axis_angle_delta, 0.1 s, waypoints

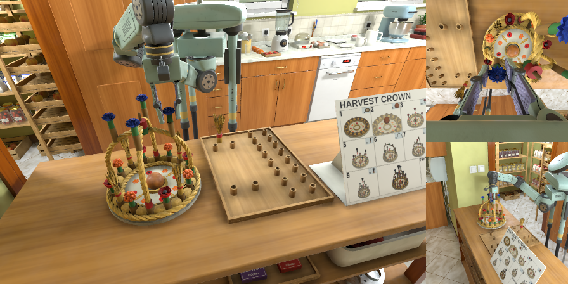R 729 -5 261, 0 0 -100, 34 -94 0, 31. Base. Camera 1268 187 522, -83 -12 -54, -12 99 -4

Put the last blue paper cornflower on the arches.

position: 0.0 0.0 -0.4; rotation: 0.39 0.90 0.18 0.4; gripper: 2.8
base: 0.0 0.0 0.0
